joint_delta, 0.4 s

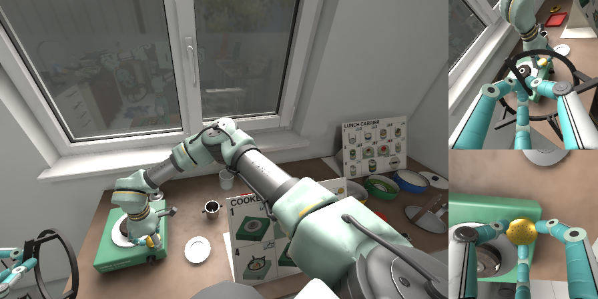R joints 90 11 -117 87 -110 75 100, 500 -27 94, 0 0 -100, -71 71 0, 42, tips 0 -32 147, 25 15 146, -22 13 146. L joints 57 74 -62 123 123 -37 62, 455 187 308, 37 -82 -43, -91 -41 0, 0, tips 0 11 146, 4 -4 145, -6 -4 145. Torso joints 426. Base. Head -34 35. Camera 98 -47 698, 67 -46 -58, -56 -83 0

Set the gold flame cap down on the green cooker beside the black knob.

R497502499498499498498487t500499500i501500500m499500500 L501500500499501499500531t500473482i472518472m529518473 B500500500 E501500
